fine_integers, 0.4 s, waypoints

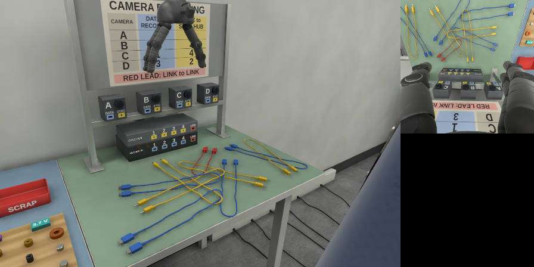R 800 -44 1189, 0 0 -100, 0 100 0, 152, tips 0 -92 177, 15 90 178, -15 90 178. Base. Camera 63 336 1296, 78 -50 -38, -53 -85 2
79977,-4356,118893,-7,31369,7,15230,0,-9182,17668,1517,9018,17820,-1517,9018,17820,0,0,0

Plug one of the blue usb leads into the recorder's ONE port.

82552,-4121,111045,-427,31046,130,12935,0,-7624,17615,1517,7328,17770,-1517,7328,17770,3,5,0
